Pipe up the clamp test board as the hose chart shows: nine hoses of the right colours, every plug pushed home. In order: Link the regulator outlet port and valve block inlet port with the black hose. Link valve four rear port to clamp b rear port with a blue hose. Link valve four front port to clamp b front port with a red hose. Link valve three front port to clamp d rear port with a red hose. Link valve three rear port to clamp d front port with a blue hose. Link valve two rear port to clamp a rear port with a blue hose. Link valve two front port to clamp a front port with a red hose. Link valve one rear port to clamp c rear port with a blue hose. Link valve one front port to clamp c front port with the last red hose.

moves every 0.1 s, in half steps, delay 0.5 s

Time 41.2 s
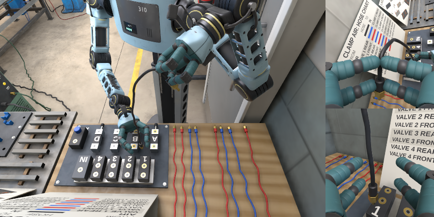C550 R469645331543504410410500457046t519469631i519531631m481531631r481469631e411637449 L493568328427551456481547586000t518508608i519493608m481489608r481512608e565608365

hold
hold
hold
hold
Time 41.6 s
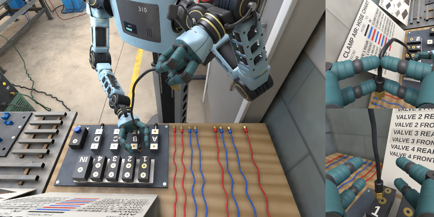C550 R469645331543504410410500457046t519469631i519531631m481531631r481469631e411637449 L493568328427551456481547586000t518508608i519493608m481489608r481512608e565608365

hold
hold
hold
hold
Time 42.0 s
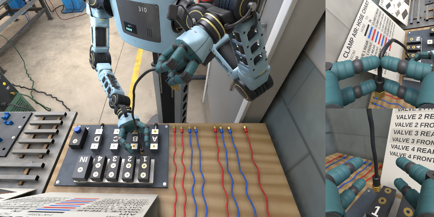C550 R469645331543504410410500457046t519469631i519531631m481531631r481469631e411637449 L493568328427551456481547586000t518508608i519493608m481489608r481512608e565608365

hold
hold
hold
hold
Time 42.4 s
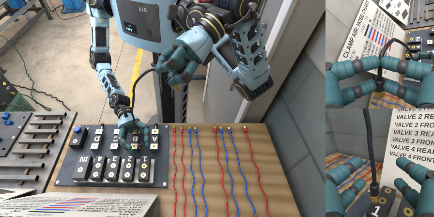C550 R469645331543504410410500457046t519469631i519531631m481531631r481469631e411637449 L493568328427551456481547586000t518508608i519493608m481489608r481512608e565608365

hold
hold
hold
hold
